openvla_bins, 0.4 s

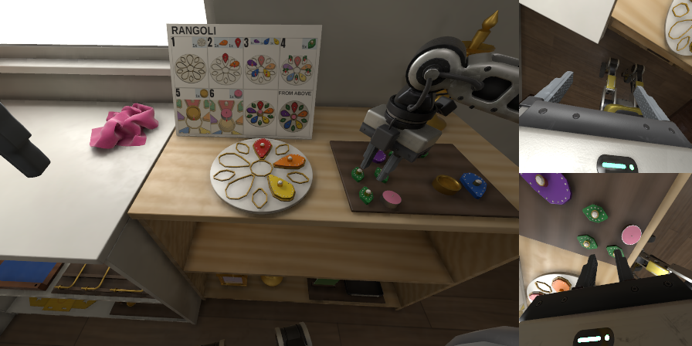R 248 -9 441, 0 69 72, 52 62 -59, 32. L -258 -3 169, 0 69 72, 98 -13 12, 110. Base. Head -10 46. Camera 383, 0 -69 -72

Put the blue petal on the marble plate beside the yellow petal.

219 128 130 127 200 202 74 128 128 128 128 128 128 255 128 128 128 128 128
